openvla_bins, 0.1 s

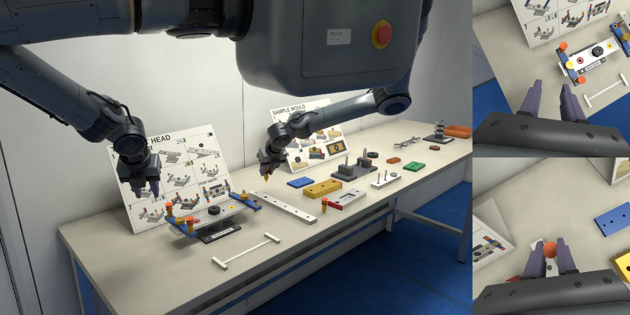R 114 51 1405, -15 60 78, 95 -13 29, 22. L -230 87 961, 1 64 77, 100 -4 3, 34. Base. Camera 618, -3 -94 -33

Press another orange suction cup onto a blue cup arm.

113 128 112 127 110 122 2 128 128 128 128 128 128 93 128 128 128
